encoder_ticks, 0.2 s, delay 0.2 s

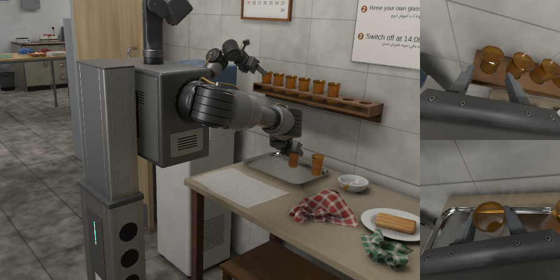R joints 74 -1 -106 48 -15 -32 110, 796 13 73, 82 20 -53, 23 -97 0, 52. L joints 65 6 4 77 -45 -82 40, 806 274 399, 85 -1 -53, -1 -100 0, 62. Torso joints 700. Base. Camera -636 -1086 689, 61 73 -31, 77 -64 2
2886,2040,843,2598,1877,1681,3301,52,2783,2114,2097,2927,1531,1118,2501,62,700,0,0,2048

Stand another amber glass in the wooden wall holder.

2920,2067,859,2670,1843,1645,3319,49,2781,2115,2097,2929,1531,1119,2502,62,702,0,0,2048
